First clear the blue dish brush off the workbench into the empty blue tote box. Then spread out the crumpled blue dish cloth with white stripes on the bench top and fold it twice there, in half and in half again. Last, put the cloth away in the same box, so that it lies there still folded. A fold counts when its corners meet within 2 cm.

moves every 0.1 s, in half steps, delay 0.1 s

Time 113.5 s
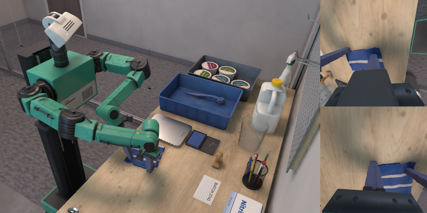C537 R495724436499600498415500552000e424654430 L474723453534592481419539544000e478651531

R508508498502500498500
R504508498
hold
hold
hold
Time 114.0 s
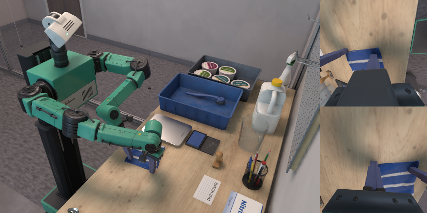C537 R498724436499600500415500552000e426655433 L474723453534592481419539544000e478651531

R496504498
R496498496498500500500
R490484486496500502500
R481474476498500502515
R475478471512500494500
R475488471528500483528
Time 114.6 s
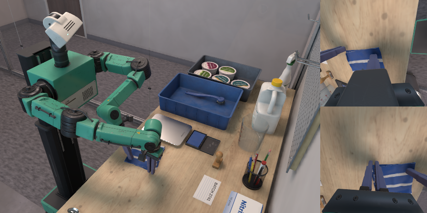C537 R496721432499600499415499552015e425653432 L474723453534592481419539544000e478651531

R475498473540500477500
R477502476545500475520
R479502476545500473500
R482500478543500473505
R486500482534500479500
